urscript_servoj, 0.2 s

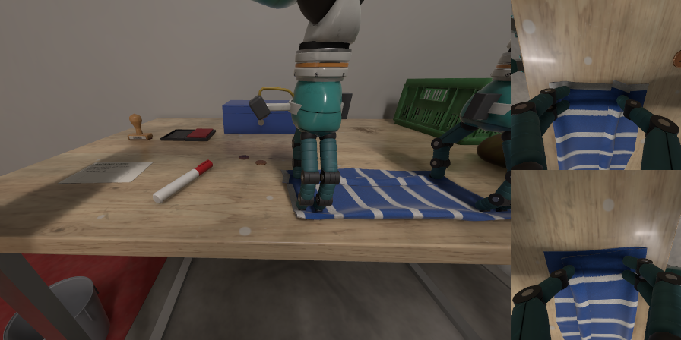R joints -58 145 51 98 -67 53 35, 457 -316 19, 4 -1 -100, -100 -3 -4, 69, tips 0 -39 146, 12 46 146, -12 46 146. L joints 106 24 -88 84 -87 76 84, 450 -66 19, 5 0 -100, 100 3 5, 68, tips 0 40 146, 12 -45 145, -12 -46 145. Torso joints 466. Camera 199 3 165, 90 2 -44, 3 -100 0
servoj([-1.0115, 2.5339, 0.8841, 1.7096, -1.1718, 0.9311, 0.6125]) # right
rq_move(116) # right
set_thumb([0.000, -0.039, 0.146]) # right
set_index([0.012, 0.046, 0.146]) # right
set_middle([-0.012, 0.046, 0.146]) # right
servoj([1.8486, 0.4142, -1.5319, 1.4706, -1.5116, 1.3277, 1.4632]) # left
rq_move(118) # left
set_thumb([0.000, 0.040, 0.146]) # left
set_index([0.012, -0.045, 0.145]) # left
set_middle([-0.012, -0.046, 0.145]) # left
set_torso([0.466])

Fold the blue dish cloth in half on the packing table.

servoj([-1.0227, 2.5490, 0.8889, 1.6771, -1.1540, 0.9366, 0.5908]) # right
rq_move(78) # right
set_thumb([0.000, -0.049, 0.146]) # right
set_index([0.012, 0.061, 0.145]) # right
set_middle([-0.012, 0.060, 0.145]) # right
servoj([1.8459, 0.4092, -1.5317, 1.4460, -1.5109, 1.3283, 1.4441]) # left
rq_move(78) # left
set_thumb([0.000, 0.049, 0.146]) # left
set_index([0.012, -0.061, 0.145]) # left
set_middle([-0.012, -0.059, 0.145]) # left
